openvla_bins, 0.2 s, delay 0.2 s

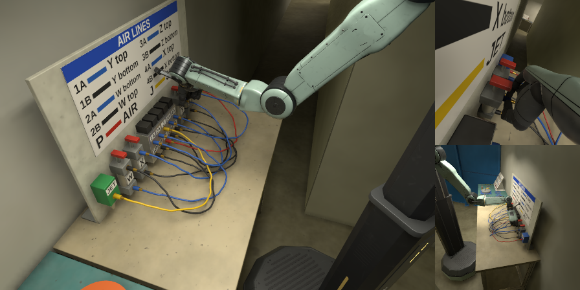R -134 -178 1166, -23 66 72, 42 -60 68, 0, tips 21 43 128, 25 68 131, 8 54 76, -14 51 68. Base. Camera 762, 0 -76 -66

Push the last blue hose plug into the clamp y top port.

128 128 128 128 128 128 2 128 128 128 127 129 128 128 128 128 128 128 128 128 128 128
